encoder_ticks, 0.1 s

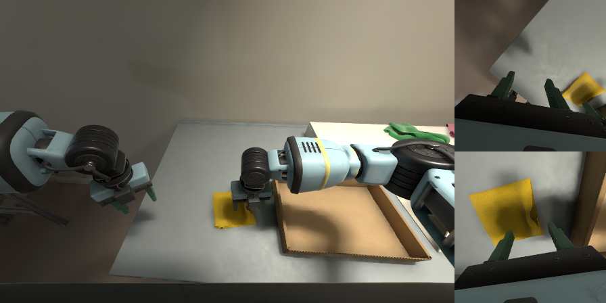R joints 100 25 -99 108 76 -80 79, 411 -68 59, 0 0 -100, 9 -100 0, 70. L joints 128 56 -117 129 -90 75 -80, 376 243 153, 0 0 -100, 50 -87 0, 63. Torso joints 455. Base. Head 0 46. Camera 165 0 571, 70 0 -72, 0 -100 0
3183,2332,919,3273,2917,1139,2950,70,3506,2687,722,3517,1023,2898,1143,63,455,0,0,2048,2047,2568

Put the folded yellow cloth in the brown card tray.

3174,2317,916,3258,2908,1142,2958,70,3506,2686,723,3518,1023,2898,1144,60,455,0,0,2048,2047,2568
